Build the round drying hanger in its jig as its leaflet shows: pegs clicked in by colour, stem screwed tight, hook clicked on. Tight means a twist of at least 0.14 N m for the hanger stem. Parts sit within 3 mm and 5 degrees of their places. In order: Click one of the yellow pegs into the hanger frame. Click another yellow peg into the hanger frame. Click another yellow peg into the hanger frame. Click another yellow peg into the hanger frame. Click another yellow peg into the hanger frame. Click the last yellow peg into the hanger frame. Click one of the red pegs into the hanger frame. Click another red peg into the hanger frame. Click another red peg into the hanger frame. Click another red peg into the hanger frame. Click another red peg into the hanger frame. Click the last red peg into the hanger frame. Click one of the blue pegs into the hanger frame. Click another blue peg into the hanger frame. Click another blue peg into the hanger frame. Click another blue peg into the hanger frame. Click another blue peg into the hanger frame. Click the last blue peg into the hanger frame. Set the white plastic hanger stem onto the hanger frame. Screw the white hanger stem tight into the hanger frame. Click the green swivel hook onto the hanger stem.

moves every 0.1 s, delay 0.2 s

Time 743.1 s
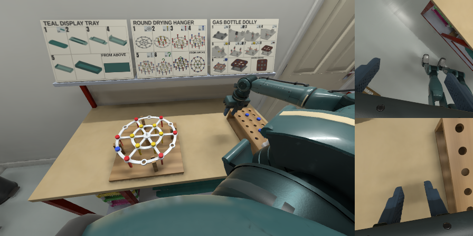C542 R577612385496598520599501511036e610546308 L363567247500600500580500561110e385509175 E463542

R553501517
R549501518
R543505518
R537511517
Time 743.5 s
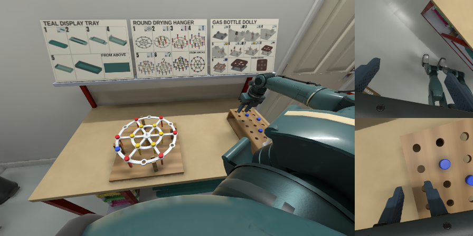C542 R599612393496598520599502511036e610547307 L363567247500600500580500561110e385509175 E463542

R524514512
R511514507
R503509503
hold
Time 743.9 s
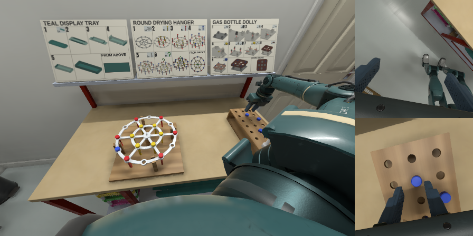C542 R613617398496598520599501511036e606545314 L363567247500600500580500561110e385509175 E463542

hold
hold
R500511502
R501521504
R501519505
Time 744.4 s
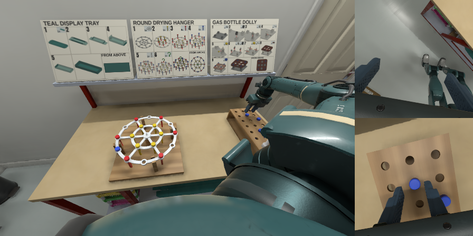C542 R613619399497598520599501511036e605544317 L363567247500600500580500561110e385509175 E463542

R501512503
R501505501
hold
hold
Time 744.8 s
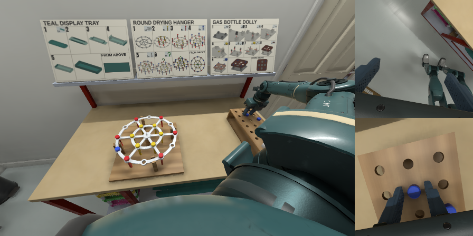C542 R614625400497598520599501511036e602544321 L363567247500600500580500561110e385509175 E463542

R500500500500500500465
hold
hold
hold
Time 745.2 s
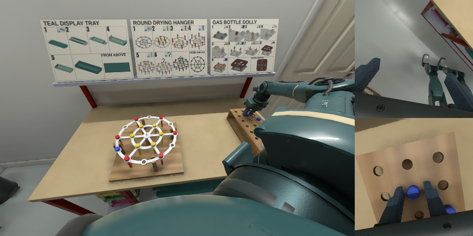C542 R614626400497598520599501511029e601544321 L363567247500600500580500561110e385509175 E463542

R500498500
R499489500
R499478500
R500467499
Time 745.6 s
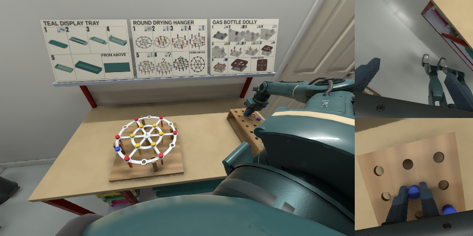C542 R614626400497598520599501511021e601544321 L363567247500600500580500561110e385509175 E463542

R501460499
R501457500
R497458501
R479465500
